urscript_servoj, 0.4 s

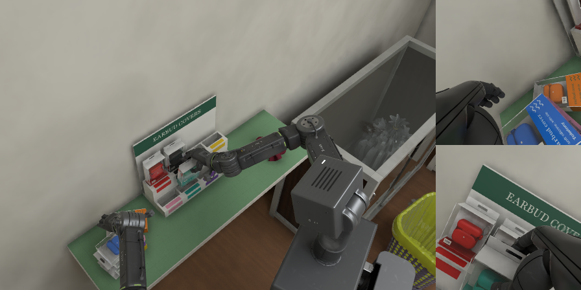R joints 68 61 -88 113 11 -58 100, 590 -258 1044, 43 10 -90, 87 -32 38, 26, tips 13 18 105, 17 57 105, 4 57 105, -10 57 102, -23 57 92. L joints 71 24 -77 77 45 -64 45, 652 76 1025, 1 3 -100, -98 19 0, 81, tips 13 19 98, 18 -98 99, 3 -99 100, -11 -99 97, -24 -96 79. Torso joints 834. Base. Camera 93 479 2207, 30 -57 -76, -87 -49 3
servoj([1.1865, 1.0729, -1.5291, 1.9703, 0.1913, -1.0170, 1.7524]) # right
rq_move(173) # right
set_thumb([0.013, 0.018, 0.105]) # right
set_index([0.017, 0.057, 0.105]) # right
set_middle([0.004, 0.057, 0.105]) # right
set_ring([-0.010, 0.057, 0.102]) # right
set_little([-0.023, 0.057, 0.092]) # right
servoj([1.2408, 0.4231, -1.3373, 1.3470, 0.7898, -1.1216, 0.7873]) # left
rq_move(0) # left
set_thumb([0.013, 0.019, 0.098]) # left
set_index([0.018, -0.098, 0.099]) # left
set_middle([0.003, -0.099, 0.100]) # left
set_ring([-0.011, -0.099, 0.097]) # left
set_little([-0.024, -0.096, 0.079]) # left
set_torso([0.834])
set_base([0.000, 0.000, 0.0000])

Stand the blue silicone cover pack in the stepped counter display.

servoj([1.1903, 1.0629, -1.5430, 1.8883, 0.2642, -0.8952, 1.6811]) # right
rq_move(220) # right
set_thumb([0.011, 0.032, 0.101]) # right
set_index([0.017, 0.048, 0.103]) # right
set_middle([0.004, 0.052, 0.104]) # right
set_ring([-0.010, 0.055, 0.102]) # right
set_little([-0.022, 0.056, 0.092]) # right
servoj([1.1873, 0.4059, -1.3838, 1.2900, 0.7497, -1.0276, 0.8025]) # left
set_thumb([0.012, 0.020, 0.098]) # left
set_little([-0.024, -0.097, 0.079]) # left
